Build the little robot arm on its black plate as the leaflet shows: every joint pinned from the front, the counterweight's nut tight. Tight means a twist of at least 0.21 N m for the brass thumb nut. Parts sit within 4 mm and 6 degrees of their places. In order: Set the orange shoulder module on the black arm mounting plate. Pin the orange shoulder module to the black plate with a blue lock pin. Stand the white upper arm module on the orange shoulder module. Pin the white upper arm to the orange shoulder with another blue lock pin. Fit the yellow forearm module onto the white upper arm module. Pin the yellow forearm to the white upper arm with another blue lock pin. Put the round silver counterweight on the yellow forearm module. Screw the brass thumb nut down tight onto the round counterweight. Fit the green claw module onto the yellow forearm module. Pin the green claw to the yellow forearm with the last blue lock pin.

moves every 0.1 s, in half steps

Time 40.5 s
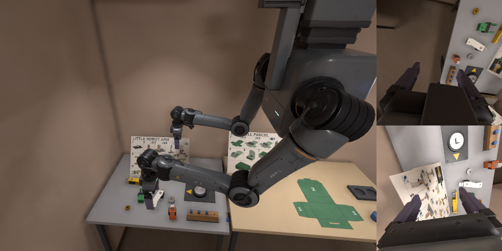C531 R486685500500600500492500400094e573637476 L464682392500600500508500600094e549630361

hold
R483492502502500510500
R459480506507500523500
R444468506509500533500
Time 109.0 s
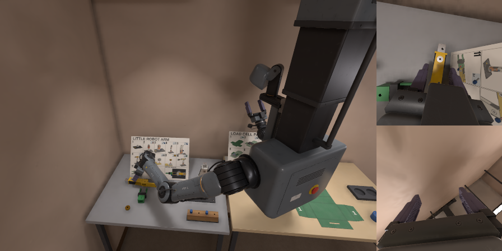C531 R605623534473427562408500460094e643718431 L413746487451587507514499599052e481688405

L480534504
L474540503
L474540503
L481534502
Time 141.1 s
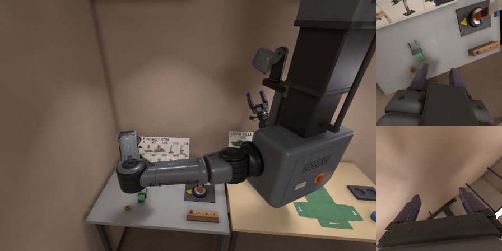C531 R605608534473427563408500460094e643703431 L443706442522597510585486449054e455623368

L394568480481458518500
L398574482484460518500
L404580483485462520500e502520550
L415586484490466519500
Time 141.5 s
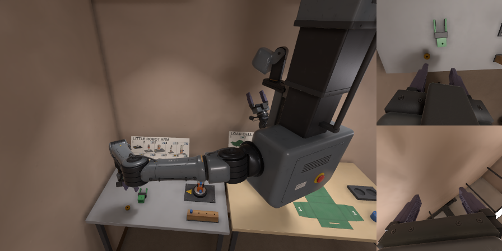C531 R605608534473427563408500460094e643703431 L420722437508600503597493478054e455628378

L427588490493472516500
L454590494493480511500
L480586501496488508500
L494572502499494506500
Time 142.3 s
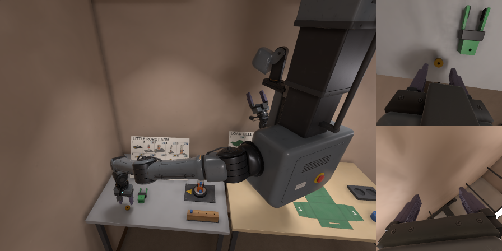C531 R605608534473427563408500460094e643703431 L412747436500600500600500491054e460641393

hold
hold
hold
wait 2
L500520500
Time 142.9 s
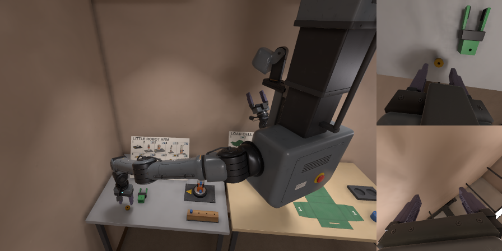C531 R605608534473427563408500460094e643703431 L412747436500600500600500491054e460641392

L498540501
L500548500
L500548500
L500538500
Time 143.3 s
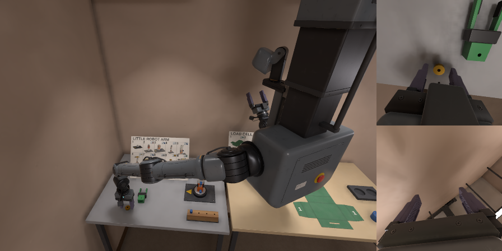C531 R605608534473427563408500460094e643703431 L412758436501600500600499491054e464648400

L500528500
L498514501
hold
hold
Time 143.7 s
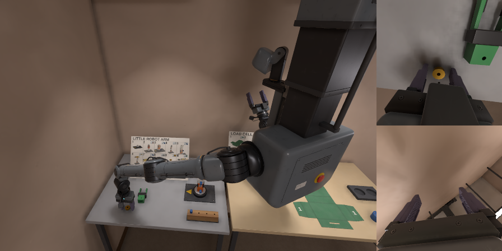C531 R605608534473427563408500460094e643703431 L412760436500600500600500491054e467652404

L499500498498500501466
hold
L500500500500500500500
L500500500
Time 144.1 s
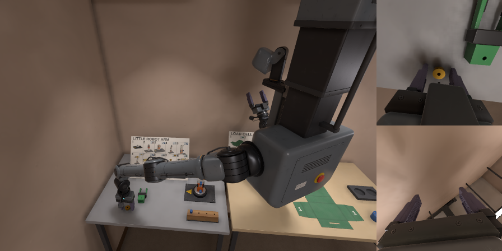C531 R605608534473427563408500460094e643703431 L411760436500600500600500491052e467652404

hold
hold
hold
hold
hold
L500500500500500500491
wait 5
R500498500 L500498500
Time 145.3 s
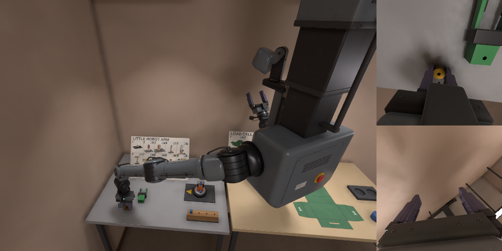C531 R605608534473427562408500460094e643703431 L411760436500600500600500491029e467652404

R500490500e500492500 L500490500e495486494
R500480500e500480500 L500480500e496476495
R500472500e500470497 L500472500e500470500
R500466500e500462497 L500464500e500464500
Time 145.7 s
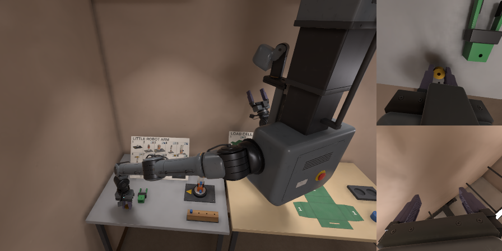C531 R605604534473427562408500460094e643699431 L411756436500600500600500491029e466647403

R500458500e498460501 L500456500e496456495
R498450501e496460508 L500448500e491450486
R498450501e498460507 L500450500e493452488
R500458500e500460500 L498456501e499458498
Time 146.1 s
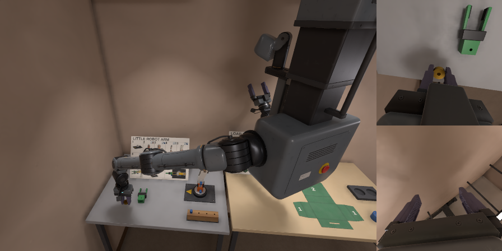C531 R605594534473427563408500460094e642690432 L411745436500600500600500491029e465637401

R502462499e500460497 L501462502e501462502
R500464500e500460497 L501464502e501464502
R500462500e500460500 L500462500e500462500
R500462500e500460500 L500462500e500462500
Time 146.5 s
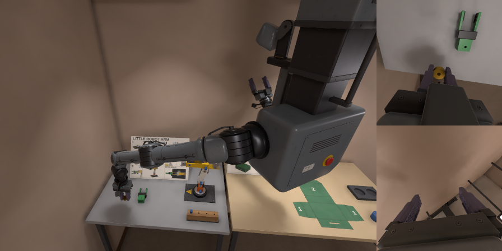C531 R605586534473427563408500460094e642681432 L412738436500600500600500491029e465628401

R500460500e501460502 L499458498e499460498
R500460500e500460500 L500460500e500460500
R500460500e500460500 L500460500e500460500
R500462500e500460500 L500462500e501462502
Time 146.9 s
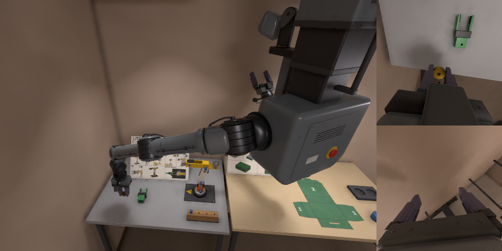C531 R605576534473427563408500460094e642672432 L412728436500600500600500491029e465619401

R500460500e500460500 L500460500e499460498
R500462500e500460500 L500462500e500462500
R500460500e500460500 L498460501e500462500
R500462500e500460500 L500460500e500460500
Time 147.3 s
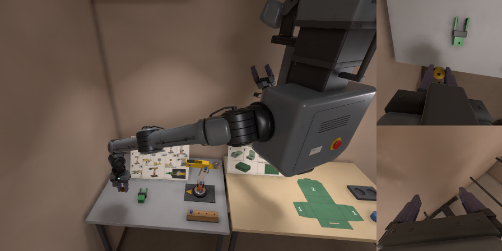C531 R605567534473427563408500460094e642664432 L412719436500600500600500491029e465610401

R500462500e502460499 L500460500e500460500
R500460500e500460500 L500460500e500460500
R500460500e500460500 L500460500e500460500
R500460500e500460500 L500460500e500460500
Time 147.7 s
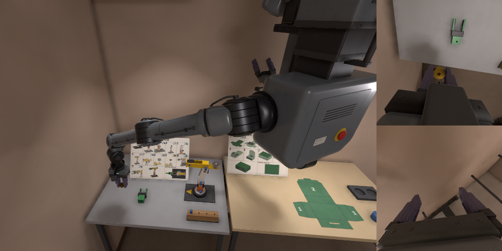C531 R605558534473427562408500460094e642655432 L412710436500600500600500491029e465601401

R500460500e500460500 L500460500e500460500
R500462500e502460499 L500462500e501462502
R500468500e503460495 L500468500e506468508
R500478500e504464492 L500476500e510476512
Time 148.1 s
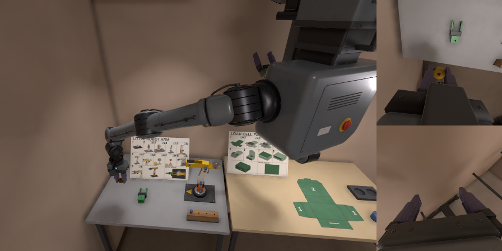C531 R605550534473427562408500460094e642646431 L412702436500600500600500491029e465593402

R500486500e501480494 L500486500e506486508
hold
hold
hold
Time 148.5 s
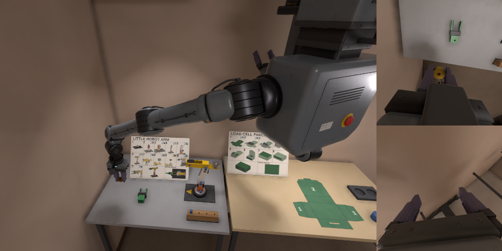C531 R605549534473427563408500460094e643643430 L412700436500600500600500491029e466592403

hold
hold
L526496507500506500500
L553490514500514500500
L572482516500522500500
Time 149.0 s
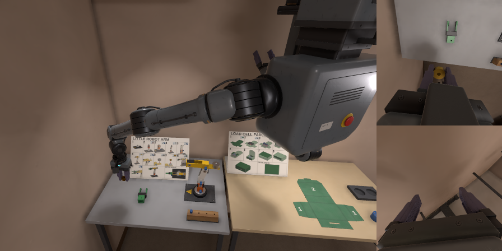C531 R605548534473427562408500460094e643643431 L417699437500600499599500486029e463588395

L592478521502530499500
L607474527502540499500e483468454
L615472528500546500500e487470474
L618472528499552498500
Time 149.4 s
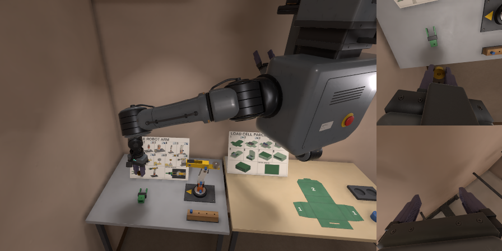C531 R605548534473427562408500460094e643643430 L440694442499600500591501458029e458581385

L618474528499556498500
L616472529499560498500
L616472529499562498500
L618474528500564500500
